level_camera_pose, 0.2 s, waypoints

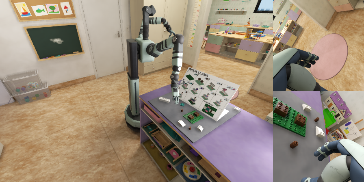R 310 670 855, 1 100 0, -8 0 -100, 48, tips 13 9 104, 20 69 105, 6 69 105, -9 33 55. L 474 373 1857, 0 100 0, -96 0 -28, 81, tips 13 10 103, 18 -89 104, 3 -89 105, -11 -90 102. Base. Camera 752, -2 55 84, 100 3 0
R577668464501600500492500400048t500500500i500500500m500500500r500500500 L619593714500600500404500472081t500500500i500500500m500500500r500500500 B500500500

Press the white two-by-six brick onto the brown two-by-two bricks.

R570667474500600500474500403049t499499500
